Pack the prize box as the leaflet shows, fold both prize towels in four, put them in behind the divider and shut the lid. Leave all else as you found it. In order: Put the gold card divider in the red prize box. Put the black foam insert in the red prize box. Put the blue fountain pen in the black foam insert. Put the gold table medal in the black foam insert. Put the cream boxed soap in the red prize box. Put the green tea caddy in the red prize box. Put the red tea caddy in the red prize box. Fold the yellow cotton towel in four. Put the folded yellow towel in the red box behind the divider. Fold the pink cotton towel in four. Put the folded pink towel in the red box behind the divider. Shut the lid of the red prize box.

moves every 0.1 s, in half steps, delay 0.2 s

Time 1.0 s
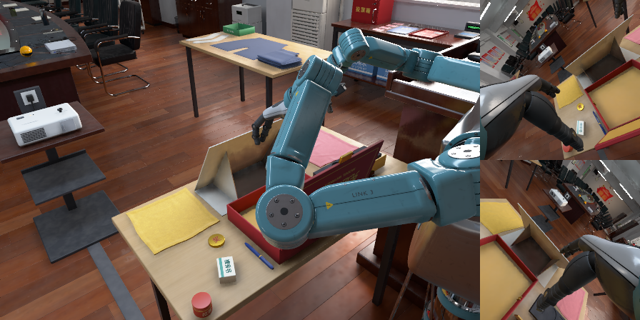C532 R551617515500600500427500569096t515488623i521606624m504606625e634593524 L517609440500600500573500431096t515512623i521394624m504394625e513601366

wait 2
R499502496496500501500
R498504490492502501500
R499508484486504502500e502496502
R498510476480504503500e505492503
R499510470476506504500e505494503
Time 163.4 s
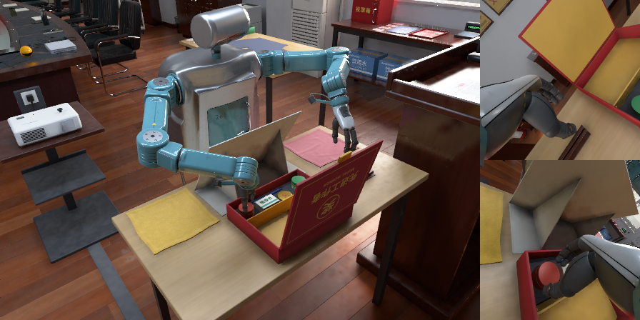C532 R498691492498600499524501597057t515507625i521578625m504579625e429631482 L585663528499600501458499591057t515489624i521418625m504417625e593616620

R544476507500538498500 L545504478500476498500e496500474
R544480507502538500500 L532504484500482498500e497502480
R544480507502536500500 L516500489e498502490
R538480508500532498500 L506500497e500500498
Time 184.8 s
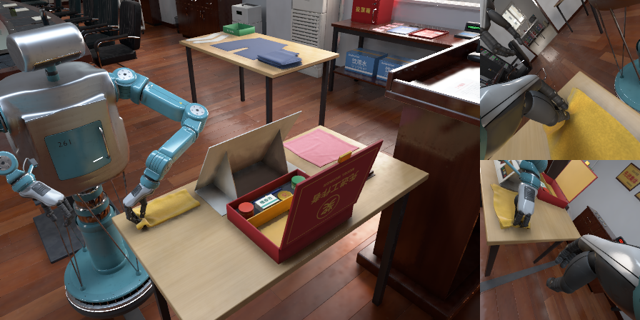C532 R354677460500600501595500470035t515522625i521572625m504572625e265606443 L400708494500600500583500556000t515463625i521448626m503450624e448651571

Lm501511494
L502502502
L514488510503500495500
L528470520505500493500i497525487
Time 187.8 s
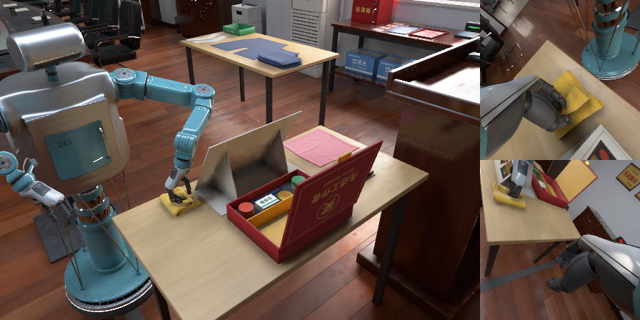C532 R354677460500600501595500470035t515522625i521572625m504572625e265607443 L438704519529594520578465553037t515482625i521430625m505431624e455638589

Li500486499m499484500
Li500489500
Li501492501m500492502
R502500498 Li501494501
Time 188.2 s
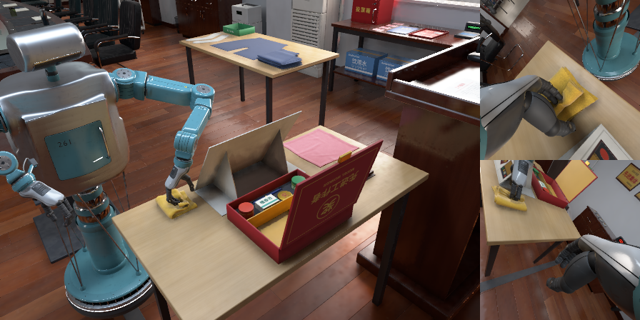C532 R354677460500600501595500470035t515522625i521572625m504572625e265607443 L438703519529594519578465553055t515486625i520416623m503416623e455638589

Li501496501m500495502
L498500500i501497501m500496502
L498482500i501497501m500497502
R500500500 L489470494498500498500i501498501m500498502
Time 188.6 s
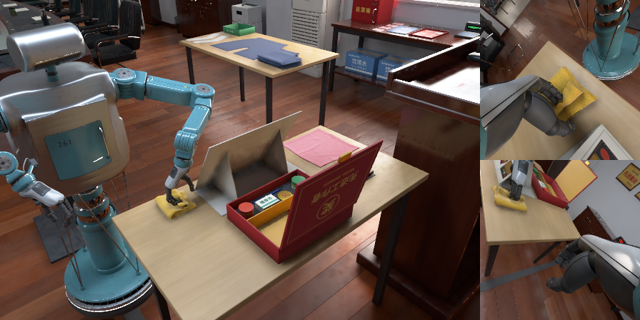C532 R354678460500600501595500470035t515522625i521572625m504572625e265607443 L438703519529594519578466553055t515486625i521416625m504416625e455638589

L471464485492500499500i501501501m500500502
L457470473484502499500i500503501m500502501
L448480466480502499500i500505500m500505499
L450494470482500501500i499505500m500506499
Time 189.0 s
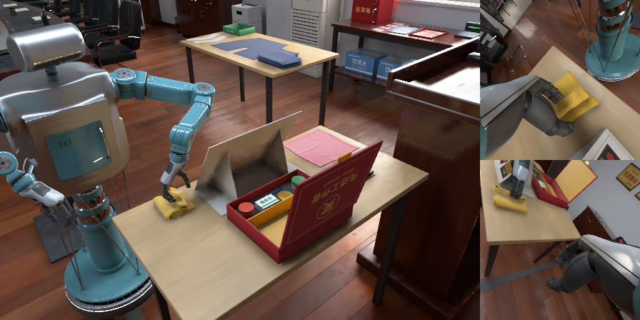C532 R354677460500600501595500470035t515522625i521572625m504572625e265607443 L432696516529595513578468555056t515486625i522416626m504415627e455637589

L466506478488500500500i500504499m500504499
L482512487
hold
L498502500498500500500
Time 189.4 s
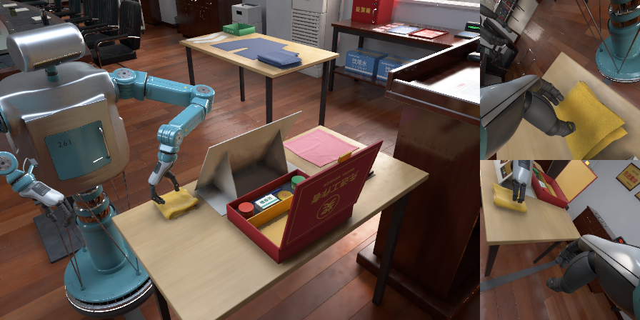C532 R354677460500600501595500470035t515522625i521572625m504572625e265607443 L425697511530595504578473557050t515486625i521421625m504420626e455639587

hold
hold
L502500500
hold
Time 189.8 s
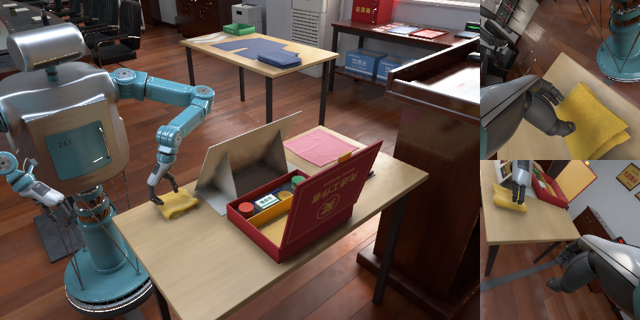C532 R354677460500600501595500470035t515522625i521572625m504572625e265607443 L424697511529595504578474557050t515486625i521421625m504420626e454639587

L500502498
L490516492
L483532483500498500500
L480540481
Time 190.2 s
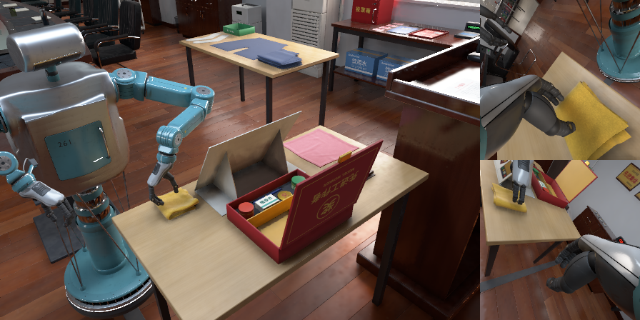C532 R354677460500600501595500470035t515522625i521572625m504572625e265607443 L424698510530595504578474557050t515486625i521421625m504420626e454640586

L483540483e492518477
L490536490e495512485
L495532497
L500520500
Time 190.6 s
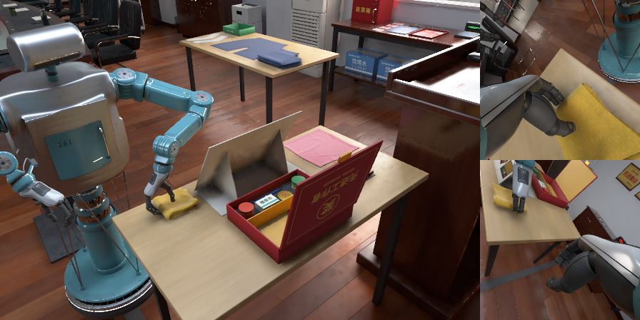C532 R354678460500600501595500470035t515522625i521572625m504572625e265607443 L421706506529595504577474558050t515486625i522421625m504420626e453644582

hold
Li500496501
Li500495502
hold
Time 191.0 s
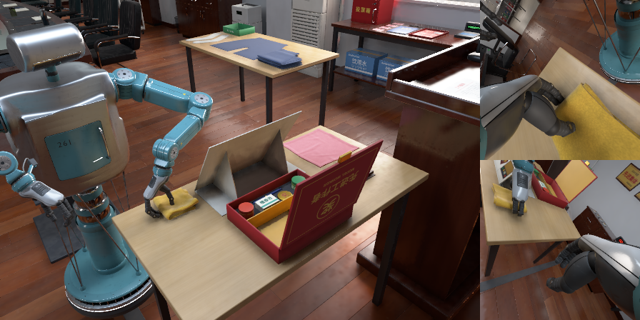C532 R354677460500600501595500470035t515522625i521572625m504572625e265607443 L420707506528596503578475558049t515486625i521424625m504420626e453644582

L505510503t500495500i500503501m500506500
L505508503i500505500
L503506504t500495500i500505500m500506500
Lt500495500i500506500m500506500
Lt500495500i500505500m500506500
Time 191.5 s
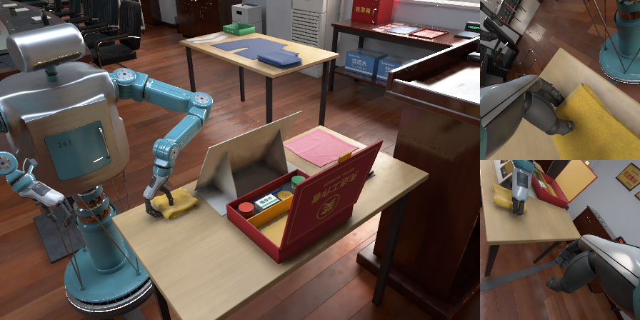C532 R354678460500600501595500470035t515522625i521572625m504572625e265607443 L420707506529596503577475558040t515482625i521428625m504426626e453644582

Lt500495500i500505500m500506500
Lt500494500i500505500m500506500
Lt500494499i500505500m500506499
L502504500t500493499i500505500m500506499
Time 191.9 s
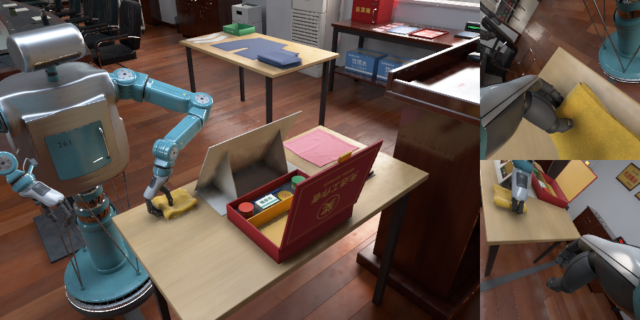C532 R354677460500600501596500470035t515522625i521572625m504572625e265607443 L420708506529596504577474558029t515478625i521435625m504434626e453644582

Lt500494500i500505500m500506500
Lt500495500i500505500
L500504502t500494500i500505500m500505500
Lt500492500i500506500m500506500
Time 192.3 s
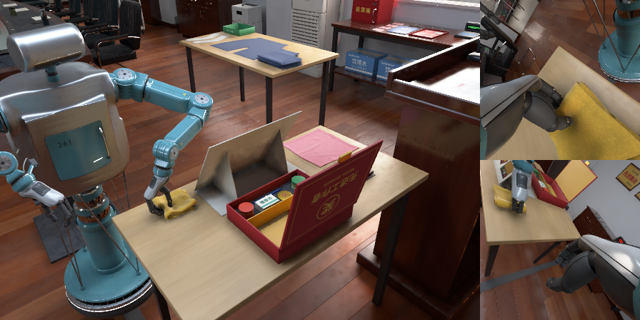C532 R354677460500600501595500470035t515522625i521572625m504572625e265607443 L420708506529595504577474558019t515474625i521440626m504440626e453644582

Lt500496500i500506500m500506500
L502504500t501497499i500507500m500506500
Li500508499m500507499
Li500508498m500507499
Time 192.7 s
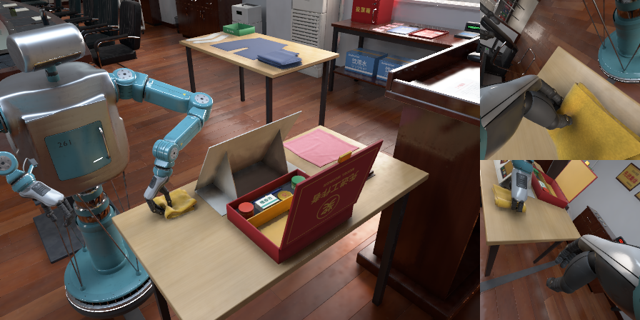C532 R354677460500600501595500470035t515522625i521572625m504572625e265607443 L420708506530595504577474558014t515474626i521445627m504445626e453645582

Lt501487497i499507497m501504498
L502504502t502472492i498515494m501507496
Lt504459484i497522489m501511493
L500504502t505457481i499524487m501512493
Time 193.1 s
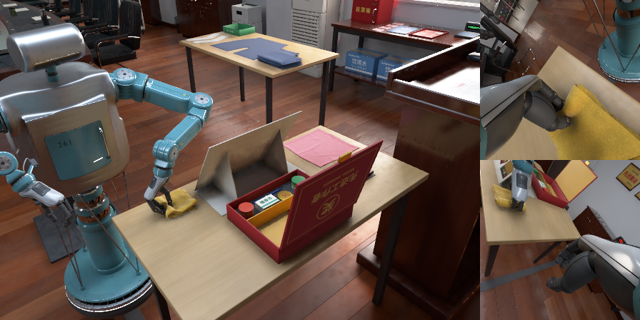C532 R354677460500600501595500470035t515522625i521572625m504572625e265607443 L421708506530595504577474558008t514474625i520451625m504450626e453645582

L500506500t506457481m502512493
Li497525487
Li497525486m502512493
Lt505458481i497526486m501513493
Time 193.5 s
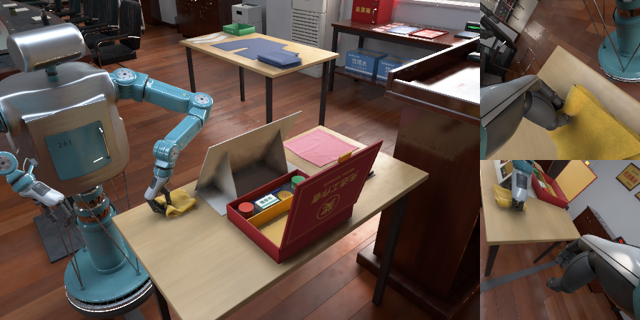C532 R354677460500600501595500470035t515522625i521572625m504572625e265607443 L421709506530595504577474558005t515471625i521451625m504450625e453645582

Lt505457480m501514493
hold
L500500502
L500482502
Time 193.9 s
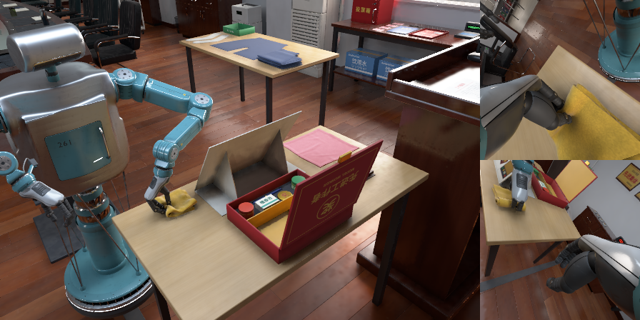C532 R354677460500600501595500470035t515522625i521572625m504572625e265607443 L421708506530595504577474558005t515471625i521451625m505451626e453645582

L498458502
L498436500
L500424498
L502422500
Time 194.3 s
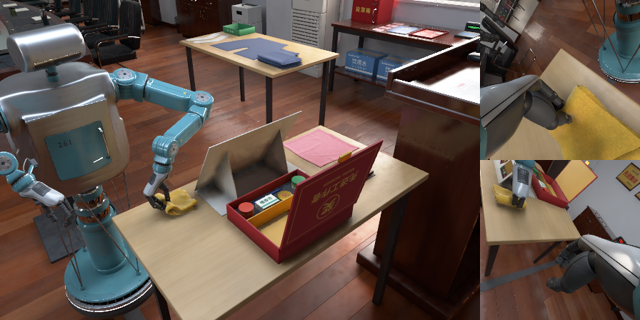C532 R354677460500600501596500470035t515522625i521572625m504572625e265607443 L421701507530595504577474558005t515471625i521451625m505451626e454642582

L502420500
L501420496
L500422488
L500424467e499462458
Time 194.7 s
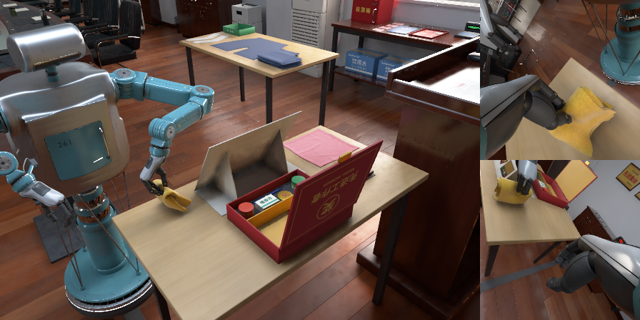C532 R354677460500600501595500470035t515522625i521572625m504572625e265607443 L421684506529595504577474558005t515471625i521451625m505451626e455635581

L503426447
L501430433
L501440433
L502452443
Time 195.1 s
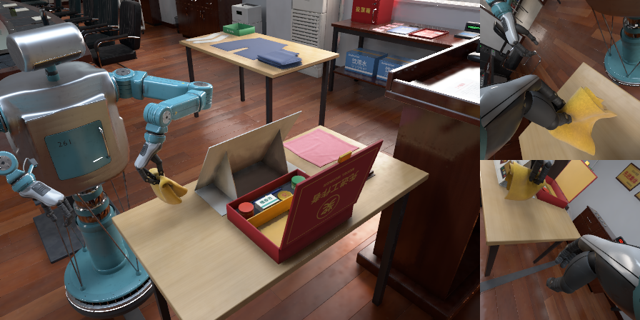C532 R354677460500600501595500470035t515522625i521572625m504572625e265606443 L421668497529596504577474558005t515471625i521451625m505451626e454628571

L501466459
L500482478
hold
hold
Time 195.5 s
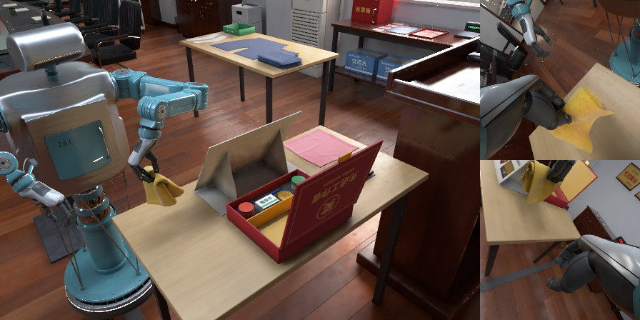C532 R354678460500600501595500470035t515522625i521572625m504572625e265606443 L421661487529596504577474558005t515471625i521451625m505451626e452624562

hold
hold
hold
hold
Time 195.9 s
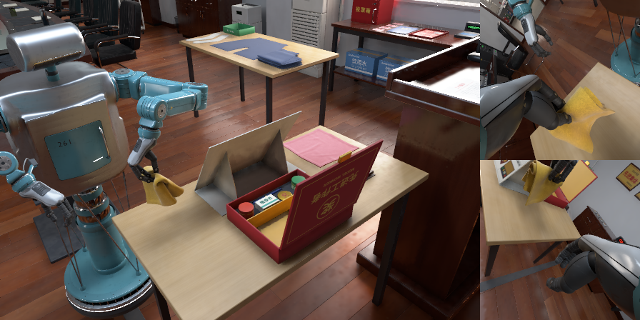C532 R354677460500600501596500470035t515522625i521572625m504572625e265606443 L421661487529596504577474558005t515471625i521451625m505451626e452624562

hold
hold
hold
B501504498
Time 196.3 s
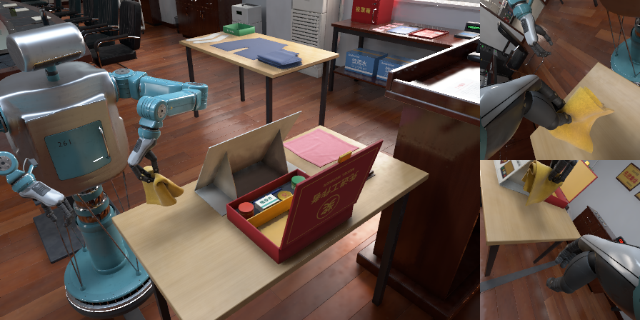C532 R354677460500600501595500470035t515522625i521572625m504572625e265606443 L421661487529596504577474558005t515471625i521451625m505451626e452624562

B503513492
B506525483
B509536475
B512546469
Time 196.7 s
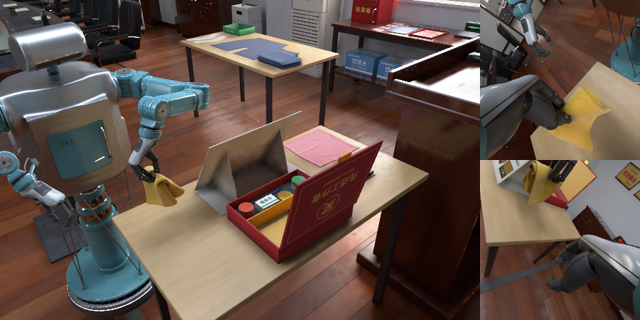C532 R356678461501600501595500468035t515522625i521572625m504572625e267606447 L424661487530595503579474556005t515471625i521451625m505451626e457624561

B514554464
B515559461
B515561459
B516561459
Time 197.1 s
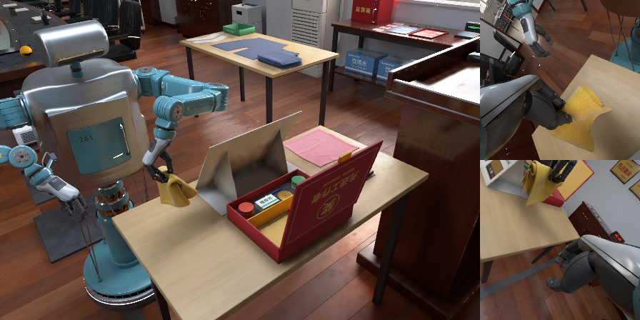C532 R367677467501600501591500458035t515522625i521572625m504572625e276606462 L437661486530595500584474547005t516471625i521451625m505451626e477624555

B515558461
B514552465
B511544470
B508534477
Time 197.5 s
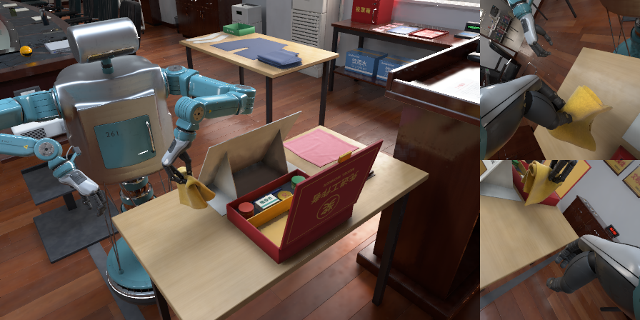C532 R380677473500600500585500448035t515522625i521572625m504572625e289606478 L451661483529596496589474537005t517470625i521451625m505451626e499624547

B506523484
B503511492
Li496527485 B500506496
B498513492
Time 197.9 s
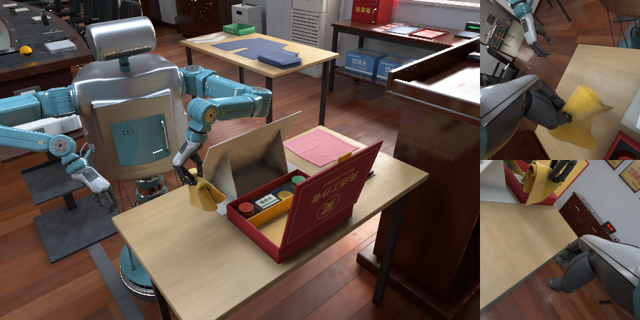C532 R385677474500600500582500443035t515522625i521572625m504572625e295606485 L457661481529596495591474532004t517470625i521450625m505451626e508624542

B498526483
Lt503457480 B498539475
B497549468
Lm500514492 B497557463
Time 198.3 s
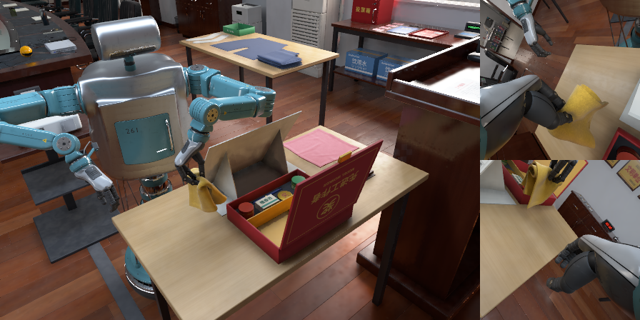C532 R388678479501600501580500439035t515522625i521572625m504572625e299606493 L461661482529595494592474528004t517470625i522450625m505451626e515624541

B497561460
B497563459
B497562460
B497559462
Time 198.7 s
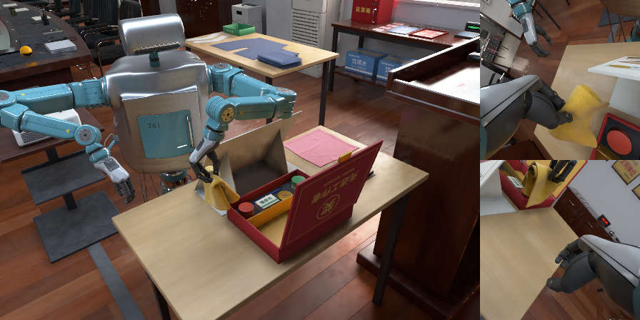C532 R400677489501600500572500430035t515522625i521572625m504572625e313606514 L472661484528595490595474517004t518470625i522450626m505452626e533624536

B498553466
B498545471
B498534477
B498522485
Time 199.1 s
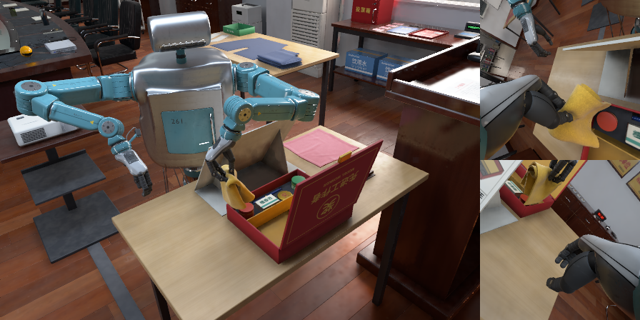C532 R412677497501600500564500423035t515522625i521572625m504572625e327606531 L483661484527596487596474507004t519470625i522450626m505452626e549624529

B499510493
hold
hold
hold
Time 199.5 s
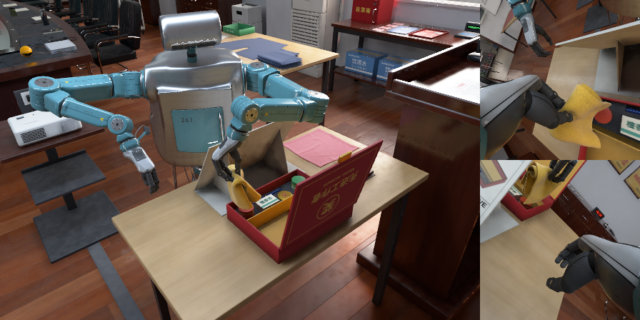C532 R414677499501600500562500421035t515522625i521572625m504572625e331606536 L485661484526596486596474504004t519470625i522450626m505452626e552624527

hold
hold
hold
hold
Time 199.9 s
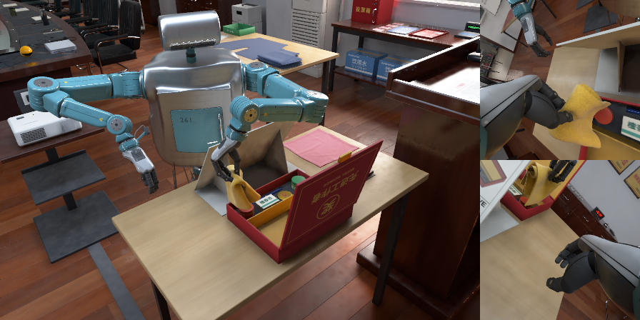C532 R414677499501600500562500421035t515522625i521572625m504572625e331606536 L485661484526595486596474504004t519470625i522450626m505452626e552624527

hold
hold
hold
hold
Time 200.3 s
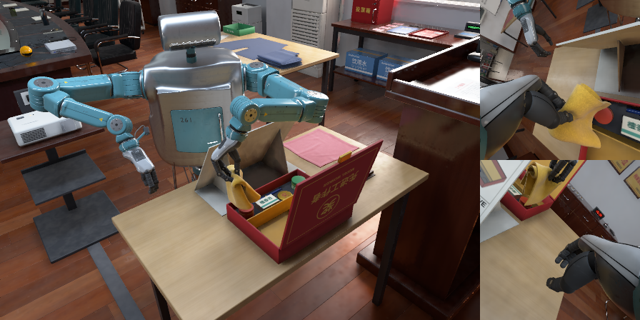C532 R414678499501600500562500421035t515522625i521572625m504572625e331606536 L485661484526595486596474504004t519470625i522450626m505452626e552624527

hold
hold
hold
hold
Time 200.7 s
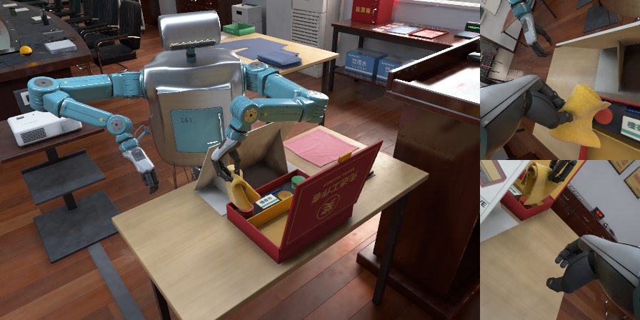C532 R414678499501600500562500421035t515522625i521572625m504572625e331606536 L485661484526595486596474504004t519470625i522450626m505452626e552624527

hold
hold
hold
hold
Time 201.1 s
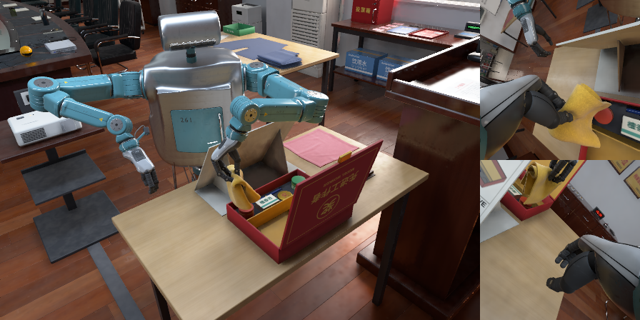C532 R414678499501600500562500421035t515522625i521572625m504572625e331606536 L485661484526595486596474504004t519470625i522450626m505452626e552624527

Le504482501
Le507460503
Le509446507
Le505444505
Le503440508
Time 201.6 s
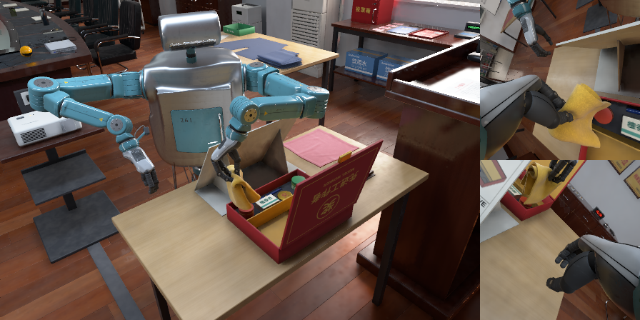C532 R414677499501600500562500421035t515522625i521572625m504572625e331606536 L485661484527595486596474504004t519470625i522450626m505452626e553617528

Le499444506
Le495444507
Le491442508
Re498496500 Le489444508
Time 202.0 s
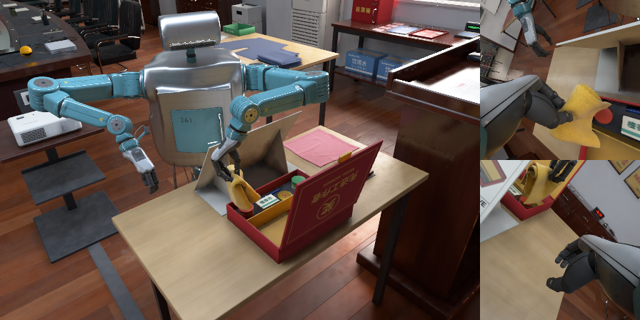C532 R414678499501600500562500421035t515522625i521572625m504572625e331607536 L485661484527595487596474504004t519470625i522450626m505452626e553605529

hold
Le496486503
hold
hold
